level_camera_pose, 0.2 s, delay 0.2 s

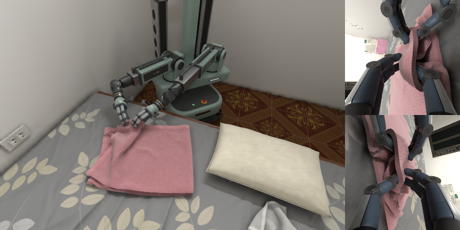R -244 707 614, 36 32 -88, -16 -90 -39, 2, tips 0 -11 146, 12 10 147, -12 7 148. L -188 697 586, -71 25 -65, 2 94 35, 0, tips 0 8 146, 12 -8 147, -12 -7 147. Camera 775, 1 73 69, 100 -1 0
R439677403536532412484410461002t500500500i500500500m500500500 L453674397429525435502594535000t500500500i500500500m500500500

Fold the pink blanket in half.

R439677404535531412485409462000t500502499i500492500m500493499 Lt500471482i500524487m500523487
